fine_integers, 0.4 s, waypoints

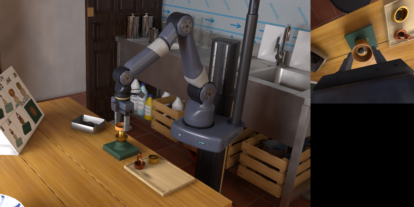R 470 -159 126, 0 0 -100, 30 95 0, 58. Camera 1556 733 786, -77 -52 -36, -57 82 6
47028,-15925,12649,4776,31030,62,5841

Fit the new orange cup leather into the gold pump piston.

47011,-15887,11713,4780,31027,63,5243
